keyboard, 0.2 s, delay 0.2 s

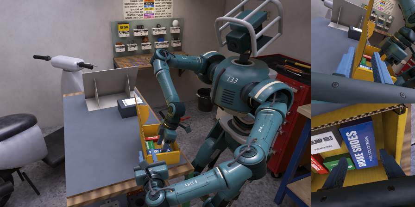R 30 676 789, -30 95 -6, 19 0 -98, 62. L -29 569 628, -19 0 98, 97 -12 19, 34. Base. Camera 1596, 0 49 87, 100 -1 0

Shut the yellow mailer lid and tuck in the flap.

R> d4 r34 w13 k1 q2 l2
